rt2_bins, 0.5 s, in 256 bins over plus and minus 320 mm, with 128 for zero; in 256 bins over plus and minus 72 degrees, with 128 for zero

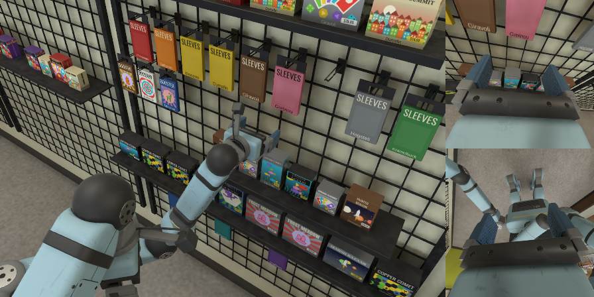R 431 18 1462, 0 0 -100, 0 -100 0, 94. L 759 435 1384, 70 70 -14, 71 -71 0, 94. Camera 522 -309 1990, 14 74 -65, 98 -18 0

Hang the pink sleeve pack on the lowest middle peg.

0 128 128 128 128 128 128 0 150 150 129 128 128 128 0
